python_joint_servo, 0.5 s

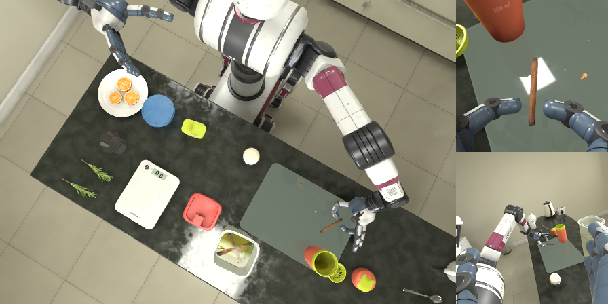R joints 169 71 58 118 4 -43 53, 374 -126 521, 12 99 -7, 97 -13 -23, 126, tips 0 -75 145, 23 74 147, 0 74 147, -23 74 147. L joints 137 33 -54 95 86 -66 -65, 467 609 28, 64 -24 -73, -50 -85 -16, 22, tips 0 21 129, 23 -103 129, 0 -19 130, -23 -103 129. Torso joints 191. Camera 590 212 1192, -13 -7 -99, -50 87 0
right.servo_j([2.951, 1.232, 1.019, 2.063, 0.066, -0.746, 0.920])
right.gripper.move(0.126)
right.move_thumb(0.000, -0.075, 0.145)
right.move_index(0.023, 0.074, 0.147)
right.move_middle(0.000, 0.074, 0.147)
right.move_ring(-0.023, 0.074, 0.147)
left.servo_j([2.383, 0.581, -0.936, 1.664, 1.503, -1.151, -1.132])
left.gripper.move(0.022)
left.move_thumb(0.000, 0.021, 0.129)
left.move_index(0.023, -0.103, 0.129)
left.move_middle(0.000, -0.019, 0.130)
left.move_ring(-0.023, -0.103, 0.129)
torso.move(0.191)

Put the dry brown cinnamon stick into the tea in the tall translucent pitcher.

left.servo_j([2.360, 0.605, -0.909, 1.648, 1.511, -1.136, -1.146])
left.move_index(0.023, -0.103, 0.128)
left.move_ring(-0.023, -0.103, 0.128)
